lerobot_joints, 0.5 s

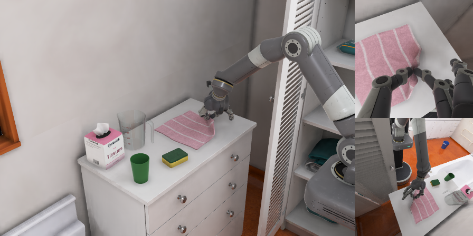R joints 3 36 -1 96 -45 29 140, 753 -122 893, 42 -30 -86, -51 -86 4, 0, tips 0 -15 176, 30 98 176, 0 9 178, -30 95 176. Torso joints 693. Camera -212 1216 1816, 57 -65 -49, -76 -66 -1
{"j1.pos": 3.0, "j2.pos": 36.2, "j3.pos": -1.3, "j4.pos": 96.5, "j5.pos": -44.7, "j6.pos": 28.5, "j7.pos": 140.5, "grip.pos": 0, "thumb_x.pos": 0.0, "thumb_y.pos": -14.5, "thumb_z.pos": 175.7, "index_x.pos": 30.3, "index_y.pos": 97.5, "index_z.pos": 175.5, "middle_x.pos": 0.0, "middle_y.pos": 8.8, "middle_z.pos": 178.0, "ring_x.pos": -30.3, "ring_y.pos": 94.9, "ring_z.pos": 176.2, "t1.pos": 692.7}

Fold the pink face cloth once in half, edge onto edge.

{"j1.pos": 2.8, "j2.pos": 36.2, "j3.pos": -1.3, "j4.pos": 96.5, "j5.pos": -44.8, "j6.pos": 27.9, "j7.pos": 140.4, "grip.pos": 0, "thumb_x.pos": 0.0, "thumb_y.pos": 13.0, "thumb_z.pos": 161.0, "index_x.pos": 30.3, "index_y.pos": 95.0, "index_z.pos": 176.3, "middle_x.pos": 0.0, "middle_y.pos": -31.4, "middle_z.pos": 151.5, "ring_x.pos": -30.3, "ring_y.pos": 94.6, "ring_z.pos": 176.3, "t1.pos": 692.7}
